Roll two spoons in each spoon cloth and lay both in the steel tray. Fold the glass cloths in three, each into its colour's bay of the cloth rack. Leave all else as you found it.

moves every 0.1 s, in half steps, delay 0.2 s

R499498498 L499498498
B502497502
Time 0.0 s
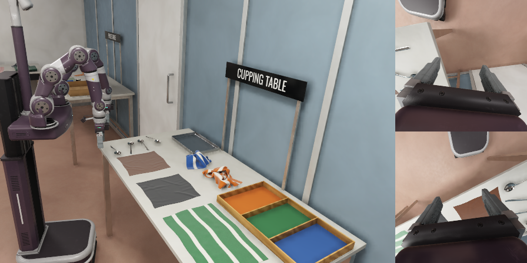C521 R370680642500600500479500598094e351556633 L342693777500600500479500598094e325572754

B507491508
B515482515
B522474523
B529466529
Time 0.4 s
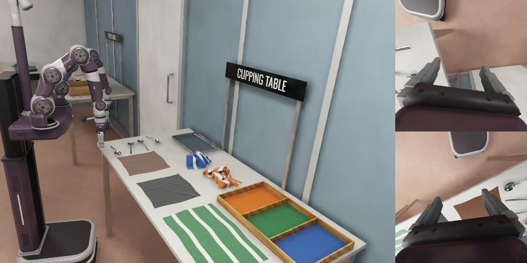C521 R373679641500600500477500597094e356556631 L342693776500600499477501597094e326572751

B534460534
B538456538
R500500500 B540453541
B541452542
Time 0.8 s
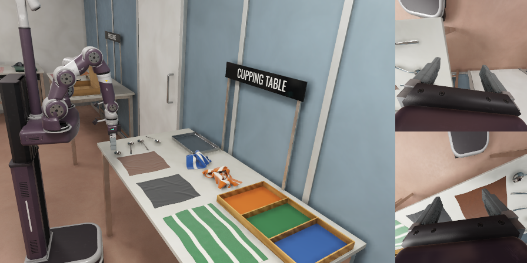C521 R393680636500600500467500594094e376556625 L348693767500600500467500594094e334572742

B541453542
B540454540
B536458536
B531464532
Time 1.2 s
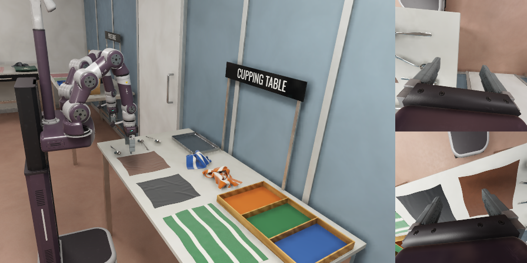C521 R418680635500600500455500589094e402556621 L356693758500600500455500589094e345572732

B525470526
B518477519
B511486512
hold
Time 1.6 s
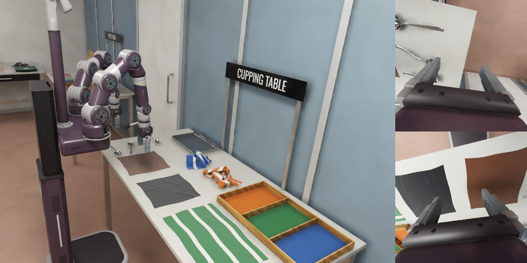C521 R435680635500600500447500585094e418556620 L362693753500600500447500585094e353572726

hold
R493498503 B500500500
R488502511500492500500
R482506519500484500495
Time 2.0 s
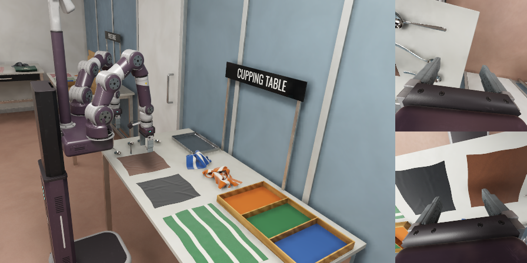C521 R434680635500600500447500585094e420556621 L362693753500600500447500585094e354572725

R470508533500476500500
R459508545502470501496
R453508550502466501500
R451508549500466500496
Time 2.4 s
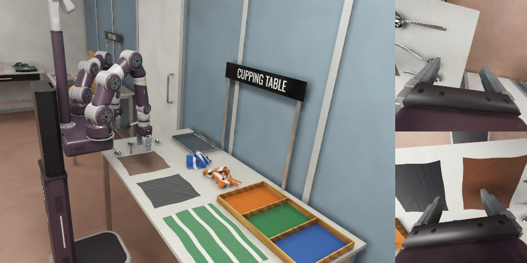C521 R427682644500600500431500572086e416557627 L362693753500600500447500585094e354572725

R453508550502466501500
R454508548502466501497
R454510548502466501500
R453512550502466501496
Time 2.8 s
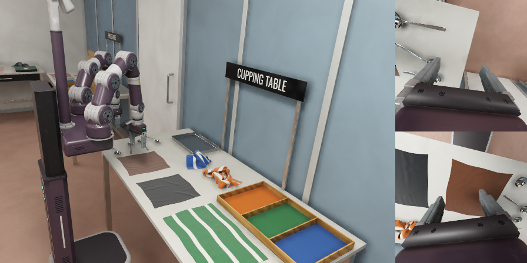C521 R417684654500600499416501554079e408560635 L362693753500600500447500585094e354572725

R453512550502466501500
R453510550502466501497
R453512550502466501500
R454512548502466501496
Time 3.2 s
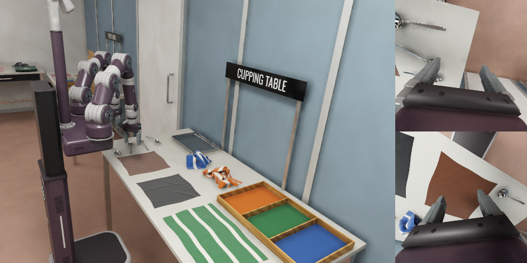C521 R407687666501600499405501531072e401564642 L362693753500600500447500585094e354572725

R454512548502466501500
R455510547502466501497
R454510548502468501500
R453510550502468501497
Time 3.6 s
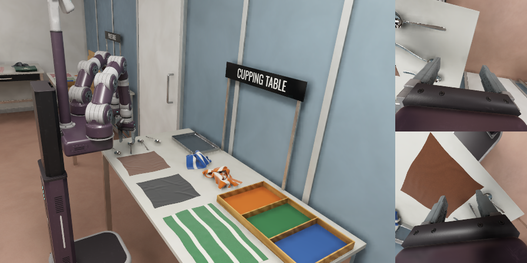C521 R397690677501600499400501505065e393569648 L362693753500600500447500585094e354572725

R453510550502466501500
R454510548502466501496
R461510541502466501500
R467510533502466501497
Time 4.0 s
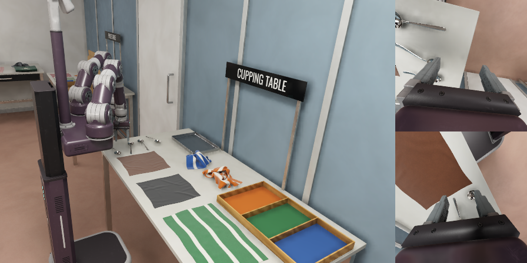C521 R387692688501600499402500479058e386575653 L362693753500600500447500585094e354572725

R472512529502468501500
R474516530502472501496
R468530539500480500500
R461546549500488500496
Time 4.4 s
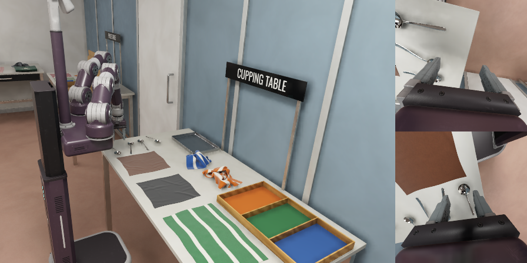C521 R380695696500600500410500456051e382581656 L362693753500600500447500585094e354572725

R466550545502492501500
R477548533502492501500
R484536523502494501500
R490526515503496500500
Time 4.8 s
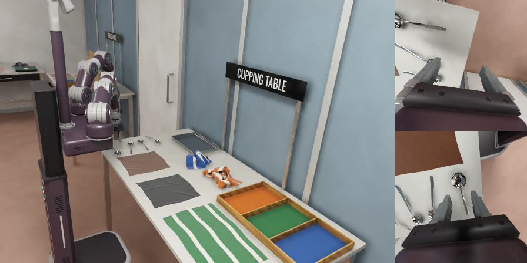C521 R373706705500600499414499449047e378595662 L362693753500600500447500585094e354572725

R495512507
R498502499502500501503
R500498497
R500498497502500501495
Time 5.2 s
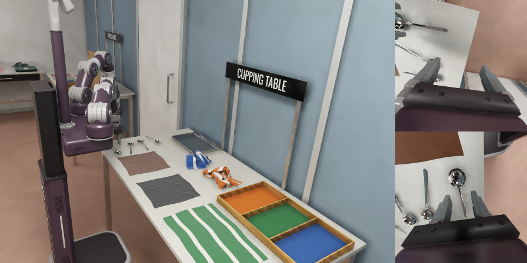C521 R372710708500600499415500447050e377599663 L362693753500600500447500585094e354572725

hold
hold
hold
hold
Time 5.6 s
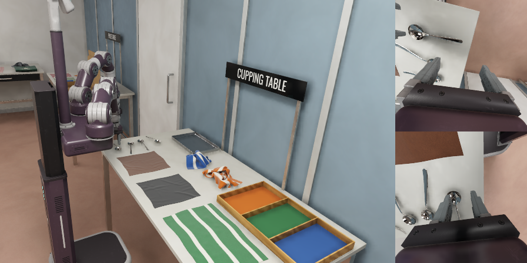C521 R372710707500600500415500447045e377599663 L362693753500600500447500585094e354572725

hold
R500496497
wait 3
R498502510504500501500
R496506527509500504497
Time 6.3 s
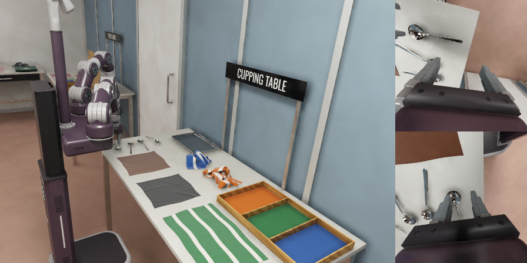C521 R372710707500600500415500447045e377599663 L362693753500600500447500585094e354572725

R495510543514500508507
R492514553518500510500
R491520555519500511500
R493526549519500511495
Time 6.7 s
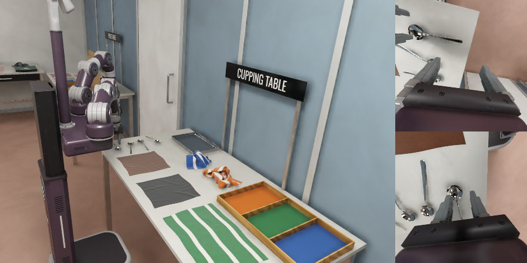C521 R370712717495599509415500447042e378604664 L362693753500600500447500585094e354572725

R494530533
R496532517505500503494
R498528506
R499522502
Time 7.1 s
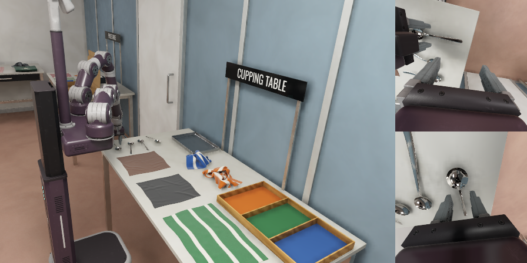C521 R369718725490598517415500447036e380614666 L362693753500600500447500585094e354572725

R498510499
hold
hold
R500504497500500500490
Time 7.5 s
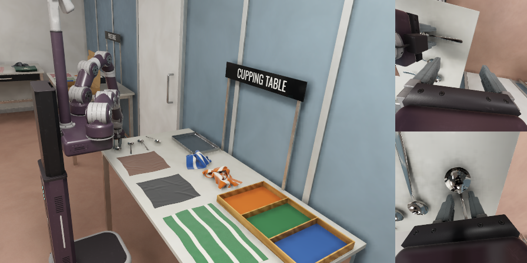C521 R369722726489598517415500447036e380617666 L362693753500600500447500585094e354572725

R500508497500500500478
hold
R501504496500500500486
hold
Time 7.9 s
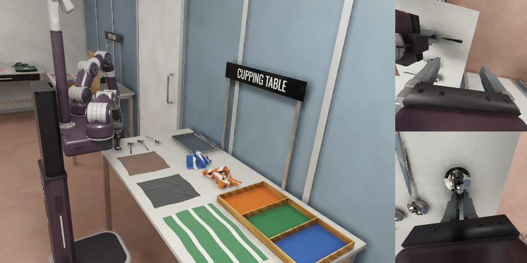C521 R369723726489598517415500447014e380618666 L362693753500600500447500585094e354572725

hold
hold
hold
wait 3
R501484491
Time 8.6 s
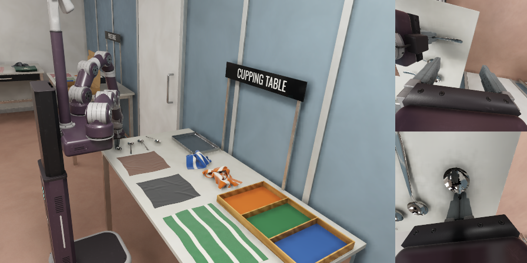C521 R369723726489598517415500447005e380618666 L362693753500600500447500585094e354572725

R504462483
R513436475
R522426462
R536442445
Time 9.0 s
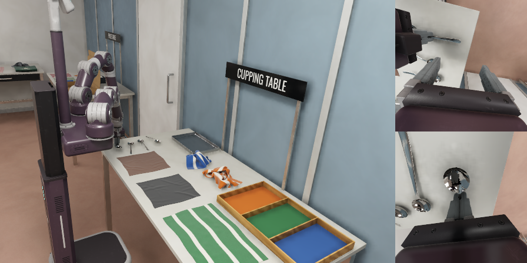C521 R370715723489598518415500447005e381608665 L362693753500600500447500585094e354572725

R548466431498498499500
R554484426
R557492422498498499500
R559496419
